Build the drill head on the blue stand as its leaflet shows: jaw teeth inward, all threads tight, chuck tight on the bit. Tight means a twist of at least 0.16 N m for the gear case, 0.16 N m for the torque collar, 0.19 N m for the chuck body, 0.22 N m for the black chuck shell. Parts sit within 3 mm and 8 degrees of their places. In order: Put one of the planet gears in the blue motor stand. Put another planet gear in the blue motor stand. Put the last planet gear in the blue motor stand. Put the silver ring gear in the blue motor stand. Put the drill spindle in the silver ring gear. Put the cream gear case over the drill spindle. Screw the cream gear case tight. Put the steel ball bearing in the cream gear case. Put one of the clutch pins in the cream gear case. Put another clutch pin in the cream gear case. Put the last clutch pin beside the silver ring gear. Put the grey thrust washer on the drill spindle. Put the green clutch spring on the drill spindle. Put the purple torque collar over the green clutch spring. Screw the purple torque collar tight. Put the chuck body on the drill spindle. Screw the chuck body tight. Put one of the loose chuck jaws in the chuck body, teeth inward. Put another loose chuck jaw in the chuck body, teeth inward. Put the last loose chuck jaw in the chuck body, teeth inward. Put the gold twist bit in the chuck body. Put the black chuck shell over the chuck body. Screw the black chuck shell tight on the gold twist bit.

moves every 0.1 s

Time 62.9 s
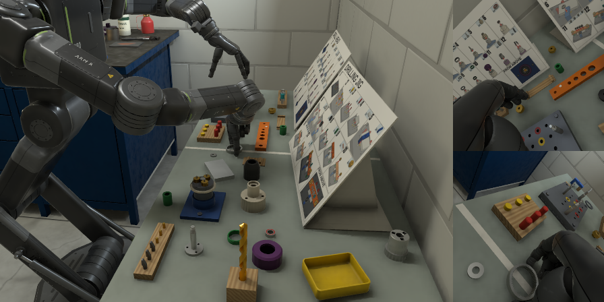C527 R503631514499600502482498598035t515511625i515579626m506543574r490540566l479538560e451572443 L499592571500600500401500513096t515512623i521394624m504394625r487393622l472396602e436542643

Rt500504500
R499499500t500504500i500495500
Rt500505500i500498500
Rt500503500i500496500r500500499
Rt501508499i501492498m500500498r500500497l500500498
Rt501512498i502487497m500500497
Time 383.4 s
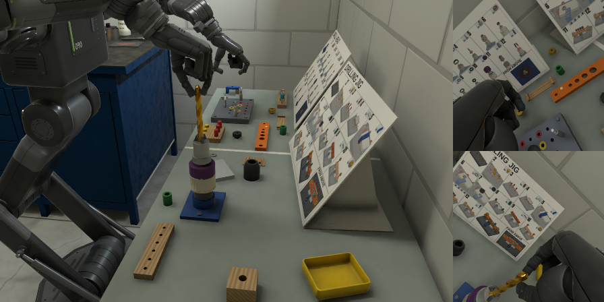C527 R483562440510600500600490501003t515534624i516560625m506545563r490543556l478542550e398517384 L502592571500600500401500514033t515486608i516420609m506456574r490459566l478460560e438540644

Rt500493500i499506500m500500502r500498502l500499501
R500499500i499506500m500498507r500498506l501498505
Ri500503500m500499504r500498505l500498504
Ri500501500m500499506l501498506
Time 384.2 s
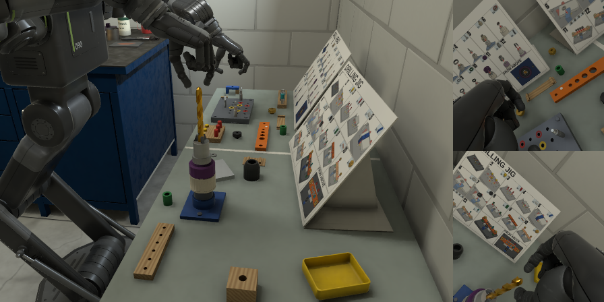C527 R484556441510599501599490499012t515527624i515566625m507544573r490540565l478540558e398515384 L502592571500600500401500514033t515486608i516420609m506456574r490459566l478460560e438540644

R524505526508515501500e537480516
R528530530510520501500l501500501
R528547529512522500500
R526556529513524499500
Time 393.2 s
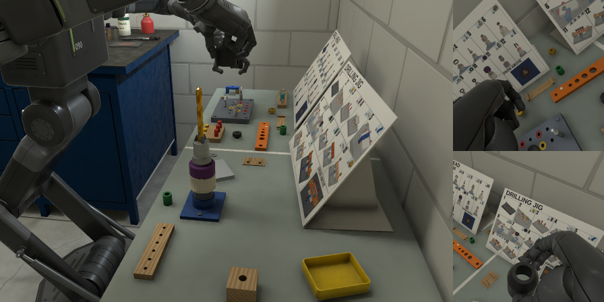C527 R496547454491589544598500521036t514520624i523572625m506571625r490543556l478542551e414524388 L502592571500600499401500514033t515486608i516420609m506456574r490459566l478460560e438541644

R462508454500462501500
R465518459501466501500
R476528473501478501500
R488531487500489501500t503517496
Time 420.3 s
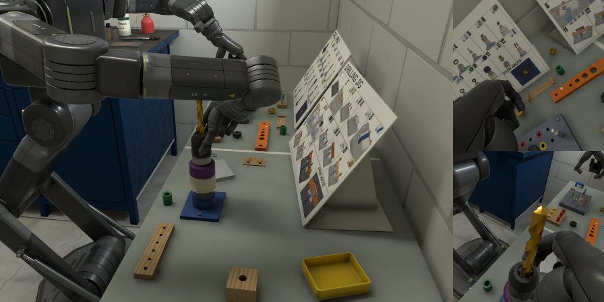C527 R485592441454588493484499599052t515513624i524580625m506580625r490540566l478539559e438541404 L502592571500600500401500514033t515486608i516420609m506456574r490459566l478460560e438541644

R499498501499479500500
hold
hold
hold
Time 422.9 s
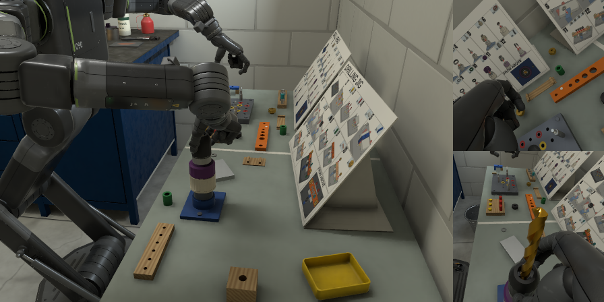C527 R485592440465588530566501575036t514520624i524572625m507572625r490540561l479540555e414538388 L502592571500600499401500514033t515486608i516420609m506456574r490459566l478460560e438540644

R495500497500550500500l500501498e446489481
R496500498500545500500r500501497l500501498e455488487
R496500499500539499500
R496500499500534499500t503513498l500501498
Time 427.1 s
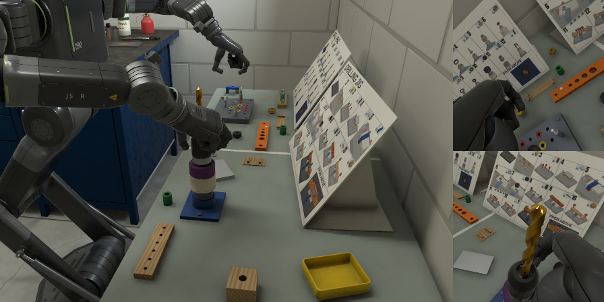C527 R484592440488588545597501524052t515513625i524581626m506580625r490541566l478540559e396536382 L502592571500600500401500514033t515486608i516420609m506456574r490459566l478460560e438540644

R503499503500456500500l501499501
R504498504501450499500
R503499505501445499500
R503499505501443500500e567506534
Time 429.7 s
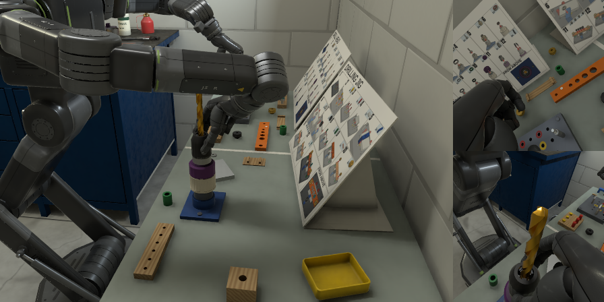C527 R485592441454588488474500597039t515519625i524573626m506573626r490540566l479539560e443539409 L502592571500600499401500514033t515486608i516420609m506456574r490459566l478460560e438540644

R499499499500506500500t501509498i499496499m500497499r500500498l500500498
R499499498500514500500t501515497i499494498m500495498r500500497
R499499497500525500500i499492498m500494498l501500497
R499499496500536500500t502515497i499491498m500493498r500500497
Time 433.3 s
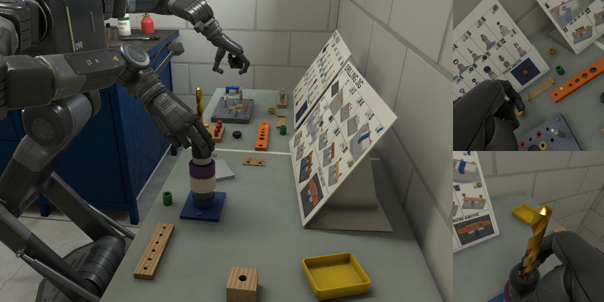C527 R484593440536589528561500421043t516517625i524575625m506575625r490542556l478541551e407542385 L502592571500600499401500514033t515486608i516420609m506456574r490459566l478460560e438540644

R501499497501446500500t499494499r500498503l501497503e442481485
R502498497501452499500t499497499m500504500r500499506l501498505
R503497497501460499500r500499504
R504498499501467499500t500501500r500500503l500500502
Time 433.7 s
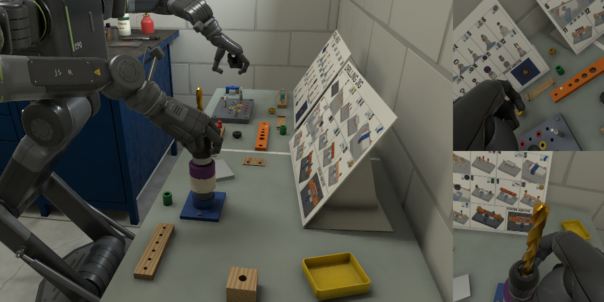C527 R483593440514589544595501469052t515513624i524580625m506580625r490540561l479539556e390536381 L502592571500600499401500514033t515486608i516420609m506456574r490459566l478460560e438540644

R504498499501469500500r500500502l500501503
R504499500501470499500r500500502l500500504
R503499500500470499500r500500502l500500503
R503499500500469499500r500500502e517497502
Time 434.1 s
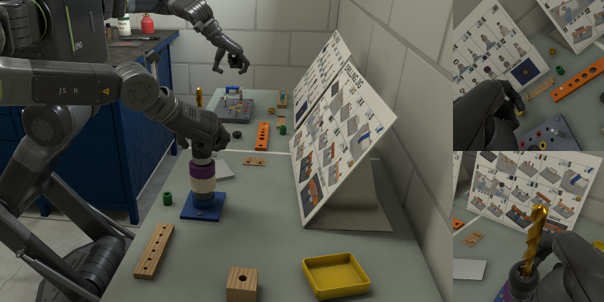C527 R484593440496588547600500508052t515513624i524580625m506580625r490540564l478539559e392536381 L502592571500600500401500514033t515486608i516420609m506456574r490459566l478460560e438540644

R502499501500468500500r500500502
R503499502500463500500r500500502
R503499503500457500500
R504498504501451500500
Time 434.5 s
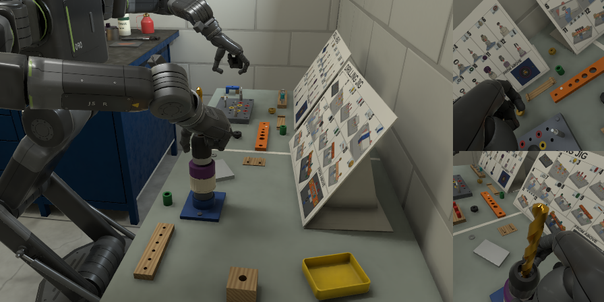C527 R484593440473588539583501556052t515513624i524580625m506580625r490540566l478539559e403537384 L502592571500600500401500514033t515486608i516420609m506456574r490459566l478460560e438541644

R503498505501446500500e559507524
R502499506501443499500e565506532
R502499506500442499500e567503540
R501499506499442500500e563503546
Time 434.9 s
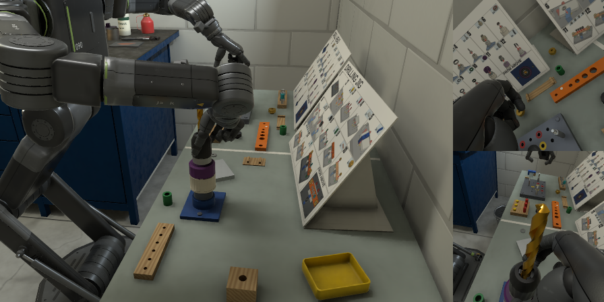C527 R485592441455588512524499597052t515513624i524580625m506580625r490540566l478539559e426539394 L502592571500600500401500514033t515486608i516420609m506456574r490459566l478460560e438541644

R499499506499441500500e556500549
R498499504499455500500
R498499501499476500500
hold
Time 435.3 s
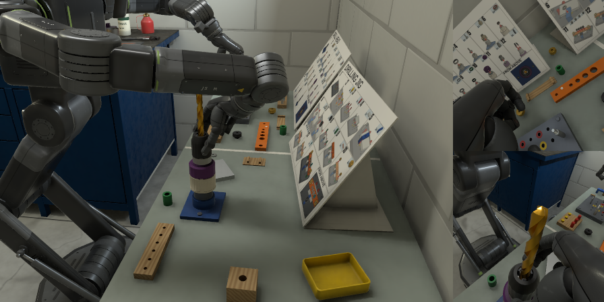C527 R485592442454588489474499597052t515513624i524580625m506580625r490540566l478539559e442540408 L502592571500600499401500514033t515486608i516420609m506456574r490459566l478460560e438540644

R498499498
hold
hold
Rt500501500i500499500
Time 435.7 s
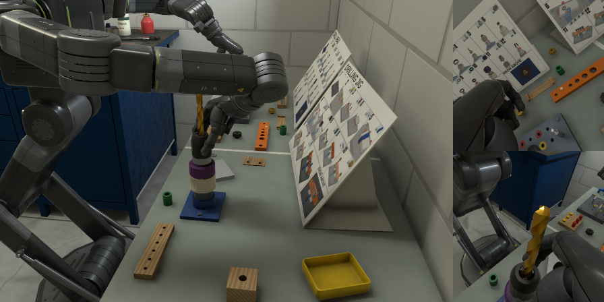C527 R485592441454588488474500597052t515513624i524580625m506580625r490540566l478539559e443539409 L502592571500600499401500514033t515486608i516420609m506456574r490459566l478460560e438540644

Rt500505500i500495500m500495500
hold
Rt500505500i500495500
Rt500504500i500495500m500496500
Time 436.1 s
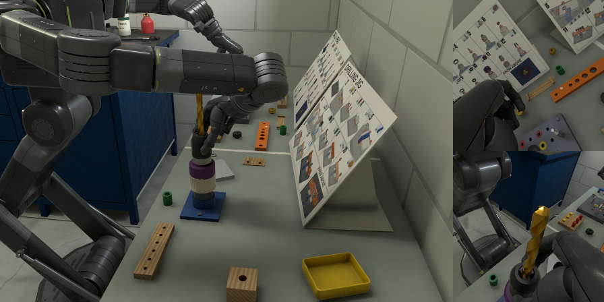C527 R485592441454588488474500597042t515518624i524575625m506575625r490540566l478539559e443539409 L502592571500600499401500514033t515486608i516420609m506456574r490459566l478460560e438540644

Rt500504500i500495500m500496500
Rt500499500i500498500m500496500
R499499500500503500500t500503500m500499500
R499499499500509500500t500509499i499496499m500497499r500500498l501500499
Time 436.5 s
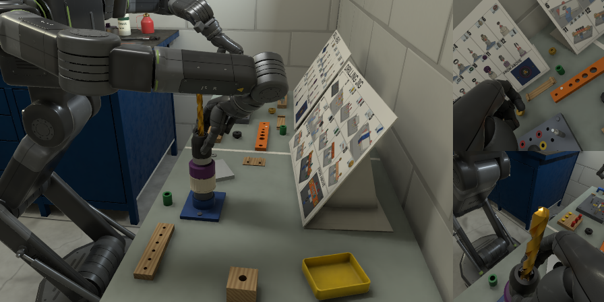C527 R485592441454588489476500597040t515518624i524573626m506573625r490540566l478539559e442539408 L502592571500600499401500514033t515486608i516420609m506456574r490459566l478460560e438540644

R499500497500518500500t501515497i499493498m500495498r500500497l501500497
R499500496500528500500
R499500495500541500500t502515497i499491498m500493498r500500497l501500497e463499466
R499500495500552500500r500500497e446496458
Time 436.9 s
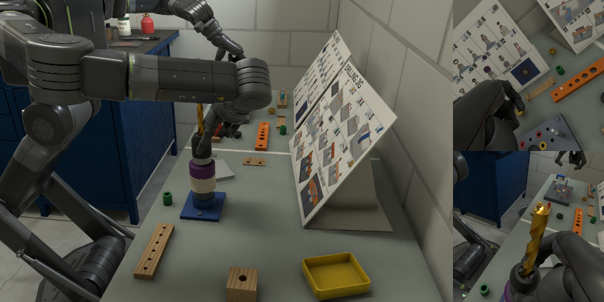C527 R485592441453588508518500598037t515521624i524573625m507573625r490540562l479539556e434540400 L502592571500600499401500514033t515486608i516420609m506456574r490459566l478460560e438540644

R497499494500559500500t502514498i499491499l500500498e435494456
R496500494500562499500r500500497l500500498e427494460
R495500495500559499500e429492468
R495500496500552499500r500501497l500501498e443490479
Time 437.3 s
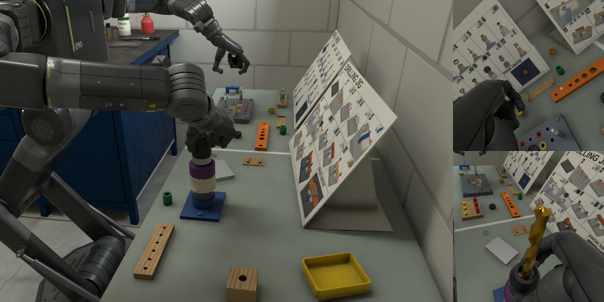C527 R484592440473588538582501558037t515521624i524573626m507573625r491540559l479539554e409537386 L502592571500600499401500514033t515486608i516420609m506456574r490459566l478460560e438540644

R496500497500546500500e453489486
R497500498500540500500e464490491
R497500499500534500500t502514497r499501499l500501499
R496500500500530500500
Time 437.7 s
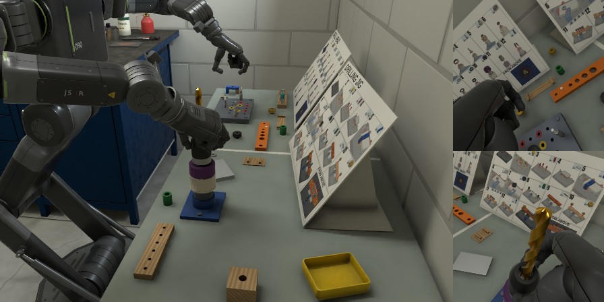C527 R484592440495589546599501511037t515521624i524572626m507573625r490541557l479541552e394534382 L502592571500600499401500514033t515486608i516420609m506456574r490459566l478460560e438541644

R496500500501530500500
R497500501500530500500r500501499l500501499
R497501501500532500500e494508500
R497500501500533500500
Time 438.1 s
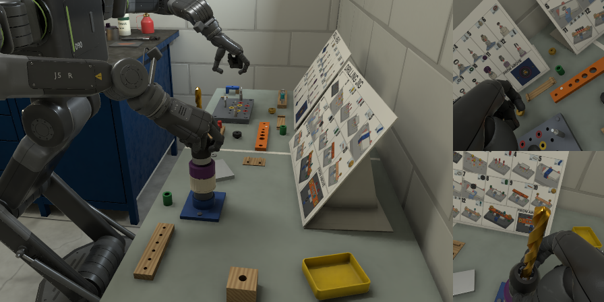C527 R483592440513588545596500471037t515521624i524573626m507573625r490542556l478542551e390534381 L502592571500600500401500514033t515486608i516420609m506456574r490459566l478460560e438540644

R497500501500535500500e509514502
R497501502500540501500
R497501503500549501500
R497500504500556500500e567516519
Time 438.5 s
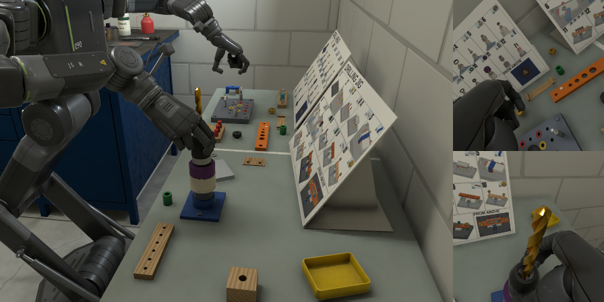C527 R483592440535588531565501424037t515521624i524573626m507573625r490542556l478542551e397540382 L501592571500600500401500514033t515486608i516420609m506456574r490459566l478460560e438540644

R498500504500559500500e581516531
R499500504499549500500e571514533
R499500503499530501500t503514497r500501499
hold
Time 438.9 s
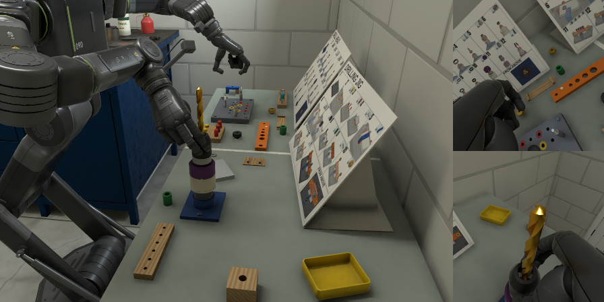C527 R483592441547588508517500401037t515520624i524572626m507572625r490543556l478542551e421545392 L502592571500600499401500514033t515486608i516420609m506456574r490459566l478460560e438540644

hold
hold
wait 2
R500500499
hold
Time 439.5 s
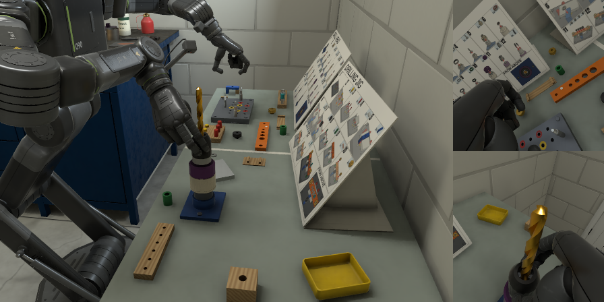C527 R483592441546588508517500401037t516520624i524572626m507572625r490543556l478542551e422545393 L502592571500600499401500514033t515486608i516420609m506456574r490459566l478460560e438540644

hold
R500500499
Rt501508499i499495499m500497500
R500500499500499500500t500501500i500499500m500499500
R500500499500494500500t500499500i500501500m500501500
R500500498500487500500t500499500i500502500m500502500
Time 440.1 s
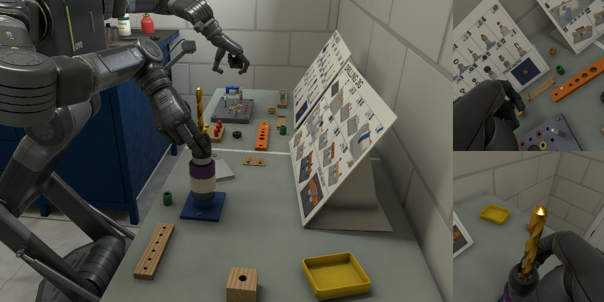C527 R483592441546588510521500402040t516518624i524573626m506573625r490543555l478542551e421545392 L502592571500600499401500514033t515486608i516420609m506456574r490459566l478460560e438540644

R501500497500475500500t500499500i500503500m500503500
R501500496500461500500t500498500i500503500m500503500
R502500496500451500500t500494500i500507500m500506500r500499502l500499501
R501499496500446500500t499495500r500498506l501498505
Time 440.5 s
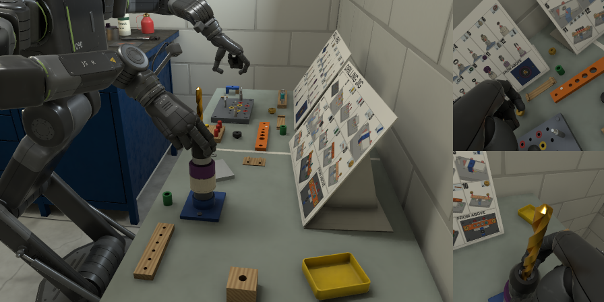C527 R484593440534589531566501425049t516514625i524579626m507578625r490542557l478541551e404541384 L502592571500600499401500514033t515486608i516420609m506456574r490459566l478460560e438540644

R502499496501448500500i500503500r500499504l500498504e450481488
R503497497501455499500t499500500r500499507l501498504
R504497498501464498500t500501500l500499504
R503498500501468499500r500499505
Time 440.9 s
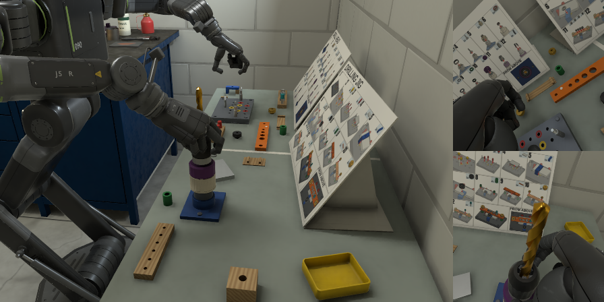C527 R483593440512589545596501472052t515513624i524580626m507580625r490540564l478539557e390536381 L502592571500600499401500514033t515486608i516420609m506456574r490459566l478460560e438540644

R503498499501469499500l500500503
R504498499501470500500
R504499500500470499500
R503499501500470500500
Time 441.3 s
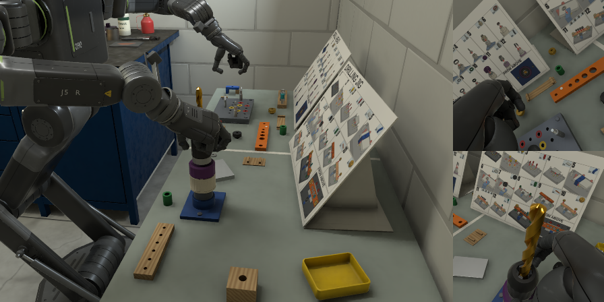C527 R484593440494588546599501512052t515513624i524580626m507580625r490540566l478539559e393535381 L502592571500600500401500514033t515486608i516420609m506456574r490459566l478460560e438540644

R502499502500467500500e526501505
R503499502500461500500
R503498503501456499500
R503499504501450499500
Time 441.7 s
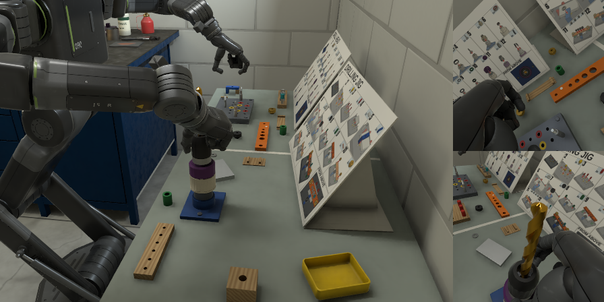C527 R484593440472588538581500559052t515513624i524580626m507580625r490540566l478539559e405537384 L502592571500600500401500514033t515486608i516420609m506456574r490459566l478460560e438540644

R503499505501445499500e563509527
R503499506500442500500e569505536
R502499506499441500500e568502543
R500499506499442500500e561501547
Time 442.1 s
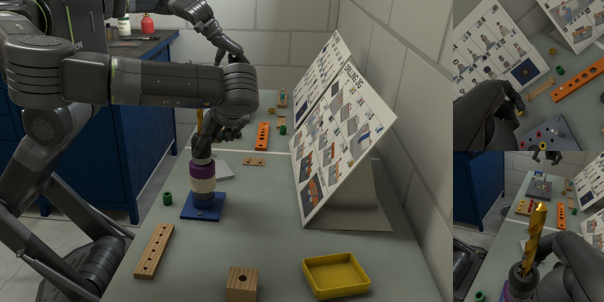C527 R485593441454588509518499598052t515513624i524580626m507580625r490540566l478539559e429540396 L502592571500600500401500514033t515486608i516420609m506456574r490459566l478460560e438540644

R498499505499444500500e552500547
R498498503499461500500
R498499501499481500500
hold
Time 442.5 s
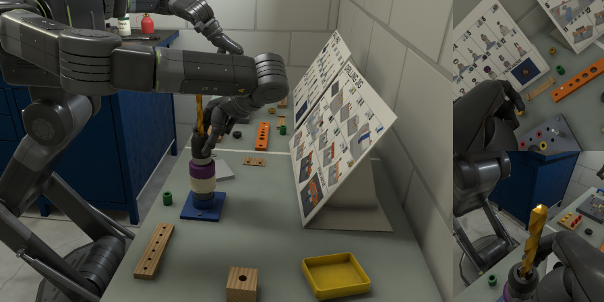C527 R485593441454588488474499597052t515513624i524580626m507580625r490540566l478539559e443540409 L502592571500600499401500514033t515486608i516420609m506456574r490459566l478460560e438540644

hold
hold
hold
hold
R499498500
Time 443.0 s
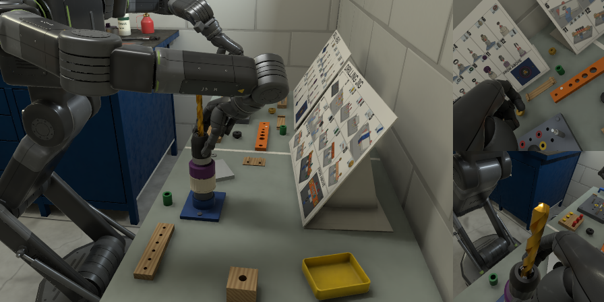C527 R485593441454588488474500597052t515513624i524580626m507580625r490540566l478539559e443540409 L502592571500600499401500514033t515486608i516420609m506456574r490459566l478460560e438540644

hold
hold
hold
Rt500502500i499497500m500498501
Rt500505500i499494500m500495501
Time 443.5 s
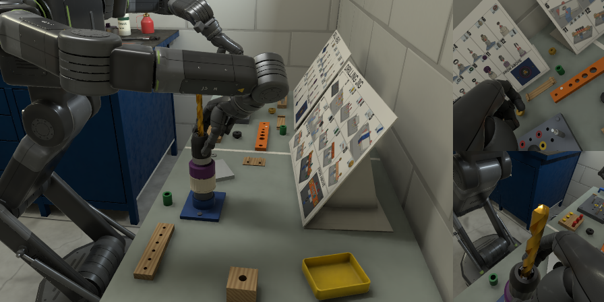C527 R485592441454588488474500597051t515513625i524580626m507580625r490540566l478539559e443540409 L502592571500600499401500514033t515486608i516420609m506456574r490459566l478460560e438540644

Rt500505500m500495500
Rt500505500i500494500m500494500
Rt500504500i500494500m500494500
Rt500504500i500499500m500494500
